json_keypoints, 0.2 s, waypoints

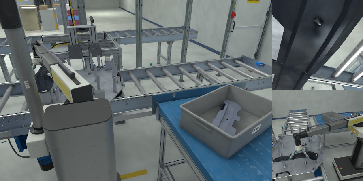R 958 333 207, 0 13 -99, 8 99 13, 142, tips 0 -109 127, 95 55 129, -95 55 129. Camera -822 -36 890, 85 -24 -47, -28 -96 0
{"arm": {"points": [957.7, 317.2, 325.9, 952.0, 252.8, 196.3, 964.3, 413.0, 217.5], "thumb": [0.0, -109.0, 127.4], "index": [95.4, 55.3, 128.8], "middle": [-95.3, 55.3, 128.8]}}

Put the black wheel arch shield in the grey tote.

{"arm": {"points": [957.7, 316.3, 299.0, 952.0, 252.8, 169.0, 964.4, 412.9, 191.4], "thumb": [0.0, -109.0, 127.6], "index": [95.1, 55.3, 129.0], "middle": [-96.1, 54.9, 128.6]}}
